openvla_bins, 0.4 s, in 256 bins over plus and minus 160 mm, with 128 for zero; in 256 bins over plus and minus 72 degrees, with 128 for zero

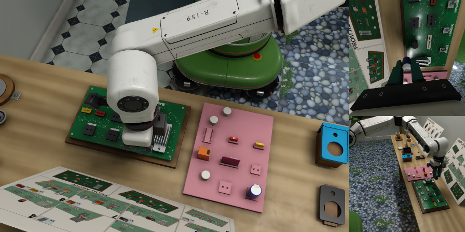R -61 56 668, 1 46 89, 12 -88 46, 24. Camera 1499, -1 -46 -89

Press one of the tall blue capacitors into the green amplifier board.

76 111 145 127 98 70 0
